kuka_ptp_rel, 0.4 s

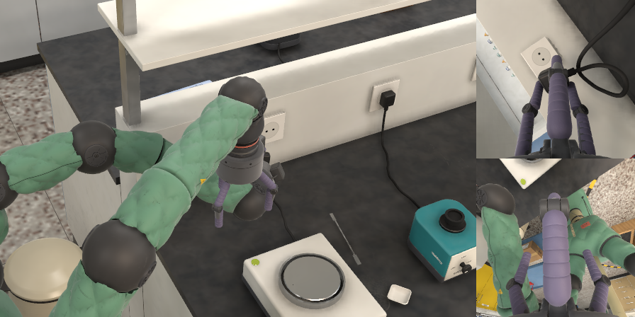R joints -34 25 6 68 -17 93 35, 495 10 337, 0 0 -100, 0 -100 0, 102. L joints -8 24 48 59 -104 67 30, 719 297 136, 56 75 -36, -22 -28 -93, 45. Torso joints 148. Camera -20 -892 1351, 37 66 -65, 89 -46 4

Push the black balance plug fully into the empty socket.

R: GRIP(102.0)
L: PTP_REL {A1 1.22, A2 15.32, A3 -6.59, A4 -13.13, A5 -3.56, A6 8.00, A7 -1.44}
L: GRIP(34.2)
